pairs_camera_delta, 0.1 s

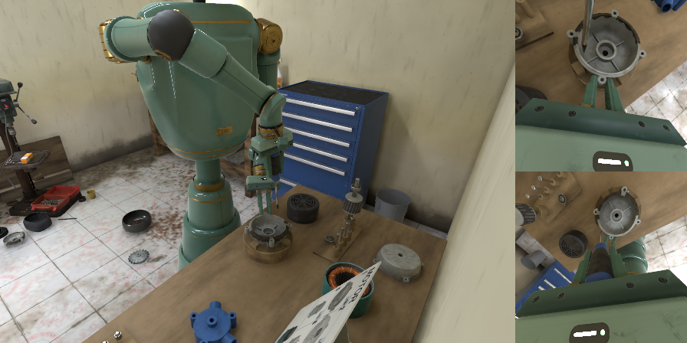R 51 -1 898, 10 84 53, -85 35 -39, 29. L 25 134 1011, 7 98 -20, -99 4 -12, 15. Base. Camera 676, 1 -88 -47

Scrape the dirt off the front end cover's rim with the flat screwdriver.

R: position x=+3 y=-1 z=+1 rotation rx=-0.5 ry=+8.5 rz=+4.2 grip=-10 | L: position x=+0 y=+0 z=+0 rotation rx=+0.1 ry=+0.2 rz=-0.1 grip=-15
